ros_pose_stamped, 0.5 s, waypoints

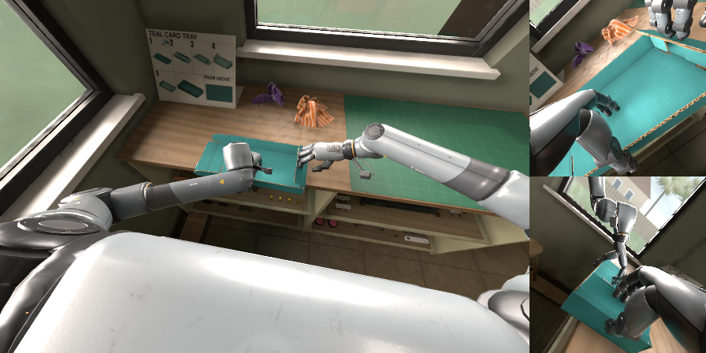R 492 -85 878, 1 35 -94, 3 94 35, 39, tips 17 18 123, 26 73 124, 6 75 124, -15 75 121. L 456 114 826, -16 0 -99, -99 3 16, 86, tips 17 2 124, 28 -100 125, 6 -101 123, -17 -95 121. Base. Head 10 60. Camera 113 11 1423, 49 9 -87, 17 -98 0
right_pose: {position: {x: 0.4922, y: -0.0852, z: 0.8782}, orientation: {x: 0.017, y: 0.984, z: 0.177, w: 0.002}}
right_gripper: {position: 0.0391}
right_thumb: {thumb_x: 0.0166, thumb_y: 0.0184, thumb_z: 0.1232}
right_index: {index_x: 0.0259, index_y: 0.0731, index_z: 0.1240}
right_middle: {middle_x: 0.0056, middle_y: 0.0749, middle_z: 0.1243}
right_ring: {ring_x: -0.0151, ring_y: 0.0752, ring_z: 0.1209}
left_pose: {position: {x: 0.4561, y: 0.1143, z: 0.8258}, orientation: {x: 0.694, y: -0.716, z: -0.056, w: 0.055}}
left_gripper: {position: 0.0862}
left_thumb: {thumb_x: 0.0171, thumb_y: 0.0022, thumb_z: 0.1236}
left_index: {index_x: 0.0284, index_y: -0.0998, index_z: 0.1246}
left_middle: {middle_x: 0.0056, middle_y: -0.1012, middle_z: 0.1230}
left_ring: {ring_x: -0.0169, ring_y: -0.0955, ring_z: 0.1210}
base: {forward: 0.0000, left: 0.0000, turn_left: 0.000}
head: {pan: 0.175, tilt: 1.048}

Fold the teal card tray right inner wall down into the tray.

right_pose: {position: {x: 0.4940, y: -0.0741, z: 0.8655}, orientation: {x: 0.018, y: 0.984, z: 0.177, w: 0.002}}
right_gripper: {position: 0.0410}
right_thumb: {thumb_x: 0.0165, thumb_y: 0.0183, thumb_z: 0.1232}
right_index: {index_x: 0.0258, index_y: 0.0762, index_z: 0.1254}
right_middle: {middle_x: 0.0056, middle_y: 0.0753, middle_z: 0.1244}
right_ring: {ring_x: -0.0149, ring_y: 0.0752, ring_z: 0.1209}
left_pose: {position: {x: 0.4536, y: 0.1147, z: 0.8171}, orientation: {x: 0.692, y: -0.716, z: -0.067, w: 0.070}}
left_gripper: {position: 0.0853}
left_thumb: {thumb_x: 0.0170, thumb_y: 0.0013, thumb_z: 0.1238}
left_index: {index_x: 0.0282, index_y: -0.0994, index_z: 0.1250}
left_middle: {middle_x: 0.0056, middle_y: -0.1010, middle_z: 0.1249}
left_ring: {ring_x: -0.0170, ring_y: -0.0951, ring_z: 0.1211}
head: {pan: 0.172, tilt: 1.046}
